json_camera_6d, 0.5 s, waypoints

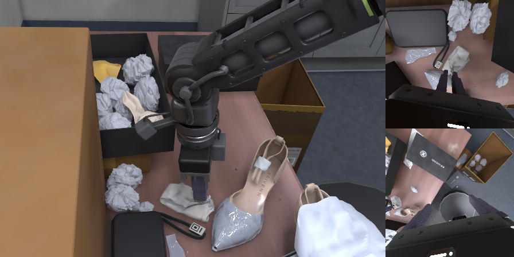R 278 -381 809, -10 74 66, 57 -51 65, 110. L 15 113 667, 5 71 70, 11 -70 71, 14. Camera 600, 10 -74 -66
{"right": {"position": [0.278, -0.381, 0.809], "rotation": [-0.818, -0.437, 0.373, 0.567, -0.506, 0.650], "gripper": 0.110}, "left": {"position": [0.015, 0.113, 0.667], "rotation": [-0.993, -0.037, 0.112, 0.106, -0.698, 0.708], "gripper": 0.014}}

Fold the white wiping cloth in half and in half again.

{"right": {"position": [0.277, -0.381, 0.809], "rotation": [-0.818, -0.438, 0.372, 0.567, -0.505, 0.651], "gripper": 0.110}, "left": {"position": [0.030, 0.144, 0.694], "rotation": [-0.965, -0.233, 0.123, 0.256, -0.713, 0.652], "gripper": 0.016}}
